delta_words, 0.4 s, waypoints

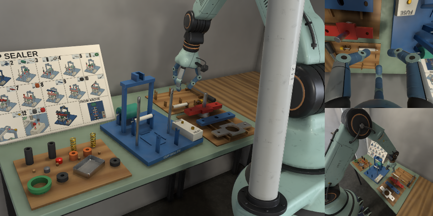R 109 421 1116, -10 99 12, -99 -8 -13, 46, tips 0 -31 146, 27 16 146, -27 16 146. Base. Camera 571, 3 43 90, 100 -7 0

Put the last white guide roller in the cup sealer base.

R right 13 down 89 away 71 cw 4 close 1t500500500i500500500m500500500 B500500500
